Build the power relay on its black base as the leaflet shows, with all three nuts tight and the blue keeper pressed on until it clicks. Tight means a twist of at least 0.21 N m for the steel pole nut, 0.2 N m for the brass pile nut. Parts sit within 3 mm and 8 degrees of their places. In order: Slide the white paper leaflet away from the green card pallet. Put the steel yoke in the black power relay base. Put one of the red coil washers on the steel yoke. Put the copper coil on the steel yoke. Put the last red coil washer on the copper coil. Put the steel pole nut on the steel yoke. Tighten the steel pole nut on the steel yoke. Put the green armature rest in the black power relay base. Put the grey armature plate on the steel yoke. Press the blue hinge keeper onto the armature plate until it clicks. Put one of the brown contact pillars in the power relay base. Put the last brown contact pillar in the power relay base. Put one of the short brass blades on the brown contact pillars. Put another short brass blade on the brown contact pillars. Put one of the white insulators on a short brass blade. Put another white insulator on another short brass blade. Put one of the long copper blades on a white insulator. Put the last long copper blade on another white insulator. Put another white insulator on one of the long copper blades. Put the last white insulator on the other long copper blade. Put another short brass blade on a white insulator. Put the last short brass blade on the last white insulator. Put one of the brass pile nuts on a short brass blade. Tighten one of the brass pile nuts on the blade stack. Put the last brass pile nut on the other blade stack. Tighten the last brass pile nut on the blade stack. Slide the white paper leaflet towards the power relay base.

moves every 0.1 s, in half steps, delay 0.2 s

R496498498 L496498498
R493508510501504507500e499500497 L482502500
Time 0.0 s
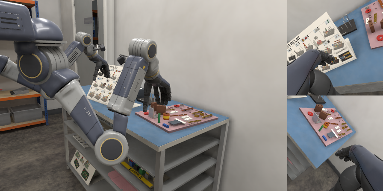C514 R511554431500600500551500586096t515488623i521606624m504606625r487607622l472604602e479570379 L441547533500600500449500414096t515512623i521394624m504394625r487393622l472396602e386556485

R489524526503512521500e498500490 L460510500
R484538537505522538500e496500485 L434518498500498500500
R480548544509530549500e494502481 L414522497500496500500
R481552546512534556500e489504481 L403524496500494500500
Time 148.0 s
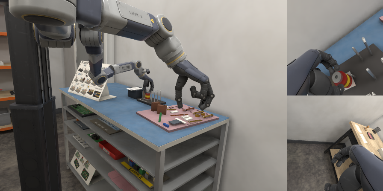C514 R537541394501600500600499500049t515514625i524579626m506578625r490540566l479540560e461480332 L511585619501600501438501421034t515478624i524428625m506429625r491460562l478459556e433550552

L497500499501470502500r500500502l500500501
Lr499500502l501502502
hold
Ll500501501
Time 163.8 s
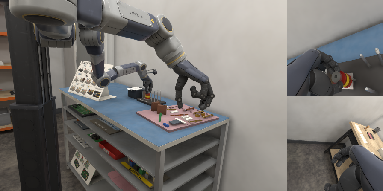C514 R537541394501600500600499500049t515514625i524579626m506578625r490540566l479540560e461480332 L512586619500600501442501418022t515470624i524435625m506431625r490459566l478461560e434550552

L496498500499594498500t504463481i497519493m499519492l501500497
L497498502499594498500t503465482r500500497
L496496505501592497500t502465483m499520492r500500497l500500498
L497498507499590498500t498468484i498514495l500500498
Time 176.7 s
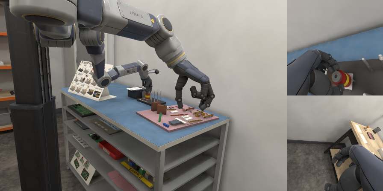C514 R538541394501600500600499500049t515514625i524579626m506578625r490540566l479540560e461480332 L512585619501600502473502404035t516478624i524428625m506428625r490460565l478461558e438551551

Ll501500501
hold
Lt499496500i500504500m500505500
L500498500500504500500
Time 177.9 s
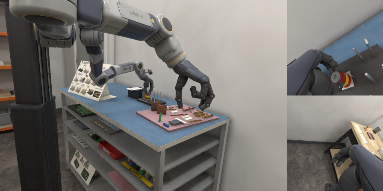C514 R537541394501600500600499500049t515514625i524579626m506578625r490540566l479540560e461480332 L511586619500600501421501439021t515470624i524435626m506432625r490460566l479461559e431548555

L496498500499594498500t502473488r500500497l501500497
L497498502499594498500t501471487i497518493m500516493r500500497
L498498501500582500500t499472488l501499498
L500496500500546500500t498474489i497517494m501514494r500500497l500500498
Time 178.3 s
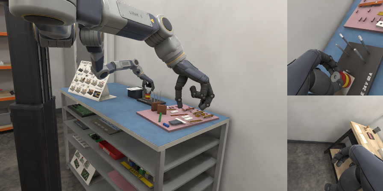C514 R537541394501600500600499500049t515514625i524579626m506578625r490540566l479540560e461480332 L511586619501600500401501513016t519467623i524436625m505435624r490460561l479461556e435537566

L500496500499514498500t497476490i497515495m501512495l500500498
Lt497478491i498513496m500511496r500499497l500500498
Lt496481493i498511497m500509497r500499497l500499498
L500498500501498502500t497488496i499507498m500506498r500500499l500500499
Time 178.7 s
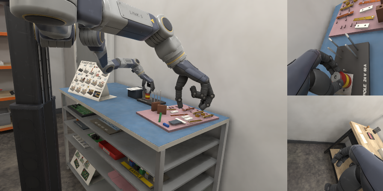C514 R537541394501600500600499500049t515514625i524579626m506578625r490540566l479540560e461480332 L511586619502600499403502526017t518468623i524436625m506435625r490460559l479460553e440532569

L500498500501494502500t500497499i499502499m501502499r500501501l500500501
L499498498500478500500t501501500i500499500m500499500
L499500498500442500500t501501500i500497500m500498500e455542470
L498500497500414500500t501502500i500495500m500497500
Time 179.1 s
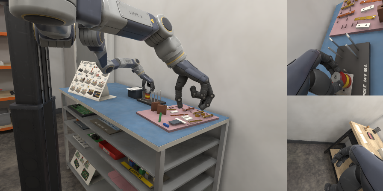C514 R537541394501600500600499500049t515514625i524579626m506578625r490540566l479540560e461480332 L511586619501600500402501518020t518470624i524436625m506434625r490460559l478460553e438534568

L498498494500406500500t500505500i500494500m500495500r500500501l500501501e473564439
L500498496500404500500t498507500i500495500m500494500r500500503l500500502
L501498497500404500500m500495500r500500504l500500502
L502498499500406500500m500499500r500500504
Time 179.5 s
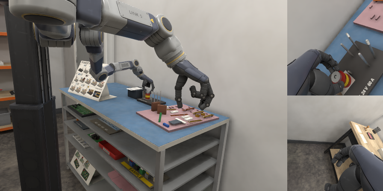C514 R537541394501600499600499499049t515514625i524579626m506578625r490540566l479540560e461480332 L511586619501600500412501452030t518474624i524430625m506429625r490460560l478460554e431547556

L502500499501404502500t498501500m500502500r500499503l500500502
L500500500501408502500r500500502
L497500499501442502500r500500502
L497500499501480502500l500500502
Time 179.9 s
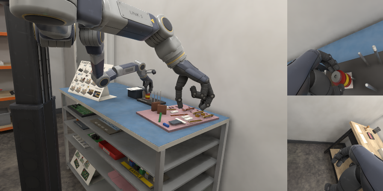C514 R537541394501600500600499500049t515514625i524579626m506578625r490540566l479540560e461480332 L512586619501600501465501406034t515478624i524429625m506428625r490460564l478460557e438551550

hold
Ll501501502
hold
hold
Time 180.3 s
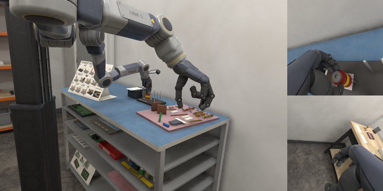C514 R537541394501600500600499500049t515514625i524579626m506578625r490540566l479540560e461480332 L511586619500600502474502403034t515478624i524429625m506429625r490460566l478460559e440551550

L499500498500504500500t500496500i500505500m500505500
L499498498500508500500
L496498498500516500500i500505500m500505500
L496500498500528500500t500497501i500505500m501500500
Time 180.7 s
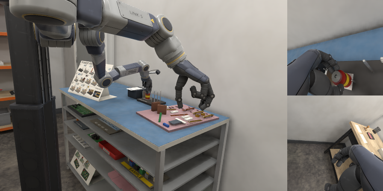C514 R537541394501600500600499500049t515514625i524579626m506578625r490540566l479540560e461480332 L512586619500600502469502405027t515475624i524433625m506432626r490460566l479461559e439551550

L496500498500556500500i499500500m500499500e469496508
L496500498498580501500t500497501m500499500
L494500499497590499500t500497499i499504499m500504499
L497498499499594498500t501484495i499511497m500510497r500499498l500500498
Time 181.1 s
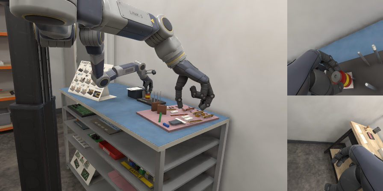C514 R537541394501600500600499500049t515514625i524579626m506578625r490540566l479540560e461480332 L511586619500600501436501423026t515472625i524433626m506430626r490460566l479461559e433550552

L497498499499594498500t503471488i498518495m499517494r500500497l500500497
L496498500499594498500t504464482i497521492m499520491l501500497
L496498500499594498500t504466483i497518493r500500497l501499497
L497498502499588498500t503467484i498518493m500518492r500500497
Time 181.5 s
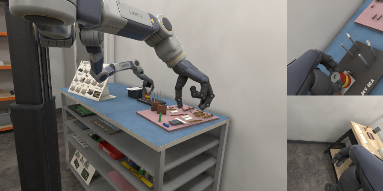C514 R537541394501600500600499500049t515514625i524579626m506578625r490540566l479540560e461480332 L511586619500600500401500484016t517467623i523438625m506434625r490460563l479461557e433542561

L499496503501554497500t500472488i499516495m500516494l500500498
L500496500t498480492i499512496m500512495r500500497l500500498
L500496500500504500500t496487496i498506499m500507498l500500498
Lt495494498i499502499m500504498r500499497l500499498
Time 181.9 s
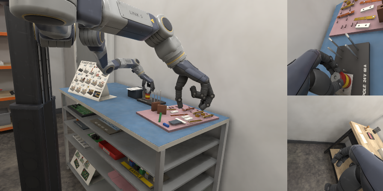C514 R537541394501600500600499500049t515514625i524579626m506578625r490540566l479540560e461480332 L511586619502600500403502526015t518467623i524439625m506435625r491460560l479460554e440533568

Lt495496499i499501500m500503499r499499497l500499498
L500498500500498500500t496497499m500502499r500500499
L498498501500494500500t500498500i500501500m500501500r500500501l500501500
L498500501500484500500t501499500i500499500m500499500l500501501
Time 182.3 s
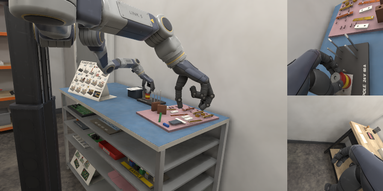C514 R537541394501600500600499500049t515514625i524579626m506578625r490540566l479540560e461480332 L511586619501600499403501525019t516470624i524438625m506434625r490459557l479459552e441533568

L498500501501450502500t501501500i500498500m500498500r500500501e461536475
L497500499501416502500t501502499i500497500m500497500
L498498497502406499500t501503499i500496500m500496500
L498498497501404497500t499507500i500492500m500494500r500500503l501500503
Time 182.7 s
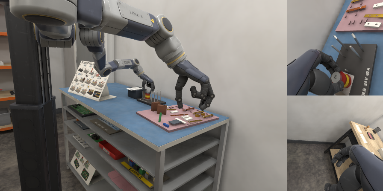C514 R537541394501600500600499500049t515514625i524579626m506578625r490540566l479540560e461480332 L511586619500600500402500481024t517472624i524435625m506431625r491460558l478460553e433540563

L499498498499404498500t498506501i499492500m500494500r500500504l501501503
L502498499500406500500i500495500m500498500r500501504l501501503
L502498499501404502500i500499500m500502500r500501503l500501503
L499498498501404502500t499500500i500502500e544506491
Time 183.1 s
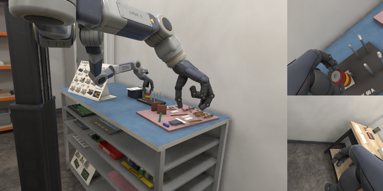C514 R537541394501600499600499500049t515514625i524579626m506578625r490540566l479540560e461480332 L511586619501600501432501426037t516478624i524427626m506426625r491460562l479461556e432550552

L499498498502434499500r500500502
L498498501l500500501
L497500499499496503500r499500502l500500501
Lr499499501
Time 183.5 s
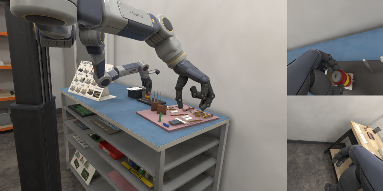C514 R538541394500600500600500500049t515514625i524579626m506578625r490540566l479540560e461480332 L511586619501600502474502403034t515478624i524429626m506429625r491461564l479462558e438551551

Lr500499501l500499501
L498498501500500500500t500498500i500503500m500502500r500499501
L497498499500502500500t500495500i500505500m500505500
L497500499500508500500i500506500
L497500499500516500500t500495500i500506500m500505500
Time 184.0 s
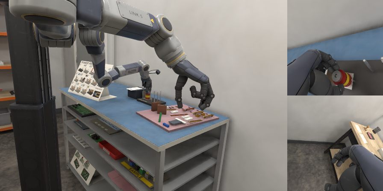C514 R537541394501600500600499500049t515514625i524579626m506578625r490540566l479540560e461480332 L511586619500600502474502403032t515477624i524430626m506430625r490460566l478461559e438551551

L496500498500524500500t500496500i500500499m500499500
L496500498499548498500t500494499i499505499m500503499r500500499
L498500497497576499500t501482494i498511496m500509496r500500497l501500498
L496498498500590500500t503469486i498519494m500517493e465478527
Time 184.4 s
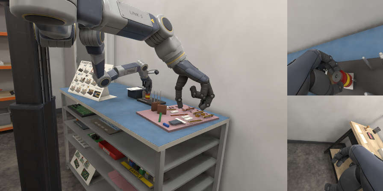C514 R537541394501600500600499500049t515514625i524579626m506578625r490540566l479540560e461480332 L511586619500600502459501409024t516471624i524433626m506432625r490460566l478461559e435551551

L496498498500594500500t504464482i497523491m499519491r500500497l501500497
L498498497499594498500t504466483m499518492r500500497
L498498497499594498500t504469486i496522493l501500498
L498498497499594498500t503471487i497521493m501516494r500500497l500500498
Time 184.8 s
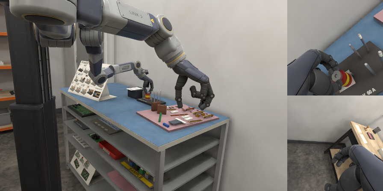C514 R537541394501600500600499500049t515514625i524579626m506578625r490540566l479540560e461480332 L511586619500600501407501463017t516467623i524434625m504435624r490460562l479461556e430545558

L499498498500592500500t501474488i497520493m502514494l500500498
L500496496500564500500t500477490i498517494m502512495r500500497l500500498
Lt499481493i498514496m501509497r500499497l500499498
Lt499484494i498512496m500508497l500499498
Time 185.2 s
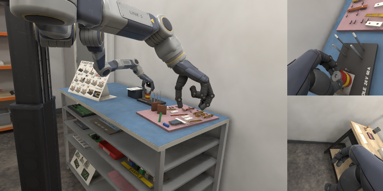C514 R538541394501600499600499500049t515514625i524579626m506578625r490540566l479540560e461480332 L511586620501600500403501524018t517468623i524435625m506436624r490460560l479461554e439533569

L496496493500500500500t499485495i498510497m500507498
Lt499491497i498507498m501504498r500499498l500499498
Lt501487497i498508498m501506498l500499499
Lt502482494i498510497m501508497
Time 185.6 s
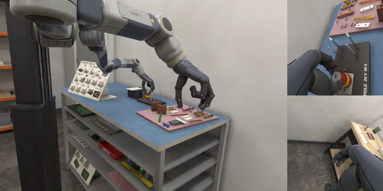C514 R537541394501600499600499500049t515514625i524579626m506578625r490540566l479540560e461480332 L511586620502600500403502526019t514469623i524436625m505435625r490459557l478460552e440532569

Lt502486496i499507498m500507498
L498498497500494500500t501496499i500502500m500502500
L498498497500480500500t500501500i500499500m500499500r500500501
L497500495501446502500t500502500i500497500m500497500
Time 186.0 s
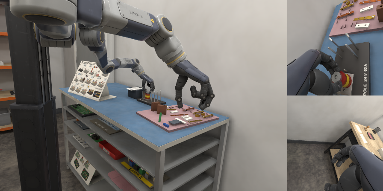C514 R537541394501600499600499500049t515514625i524579626m506578625r490540566l479540560e461480332 L511586620502600500403502525019t514469624i524436625m506435625r490458556l478459551e439533569

L500500496501416502500t500503500i500496500m500496500
L500498496500406500500t501505500i500495500m500496500l500501501
L499498498500404500500t501505500m500495500r500501502l501502503e489556443
L500500500502404499500t501504500m501496500r500501506l501502505
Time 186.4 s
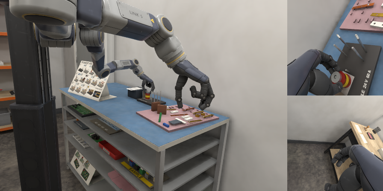C514 R537541394501600500600499500049t515514625i524579626m506578625r490540566l479540560e461480332 L511586619501600500404501471027t514473624i524432626m506430625r490458557l478459551e431544559

L503500501502404499500l500500504
L500498500501404502500l500500503
L500498500501406502500m500501500r500500502l500500502
L500498500503438501500m500502500r500500502
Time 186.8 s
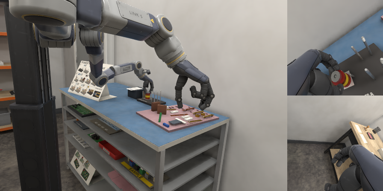C514 R537541394501600500600499500049t515514625i524579626m506578625r490540566l479540560e461480332 L511586619501600500449501414034t515477624i524429626m506427625r491459563l478460556e436552550

L499498498503478501500l500500502
L496498500r499500502
Ll500500502
hold
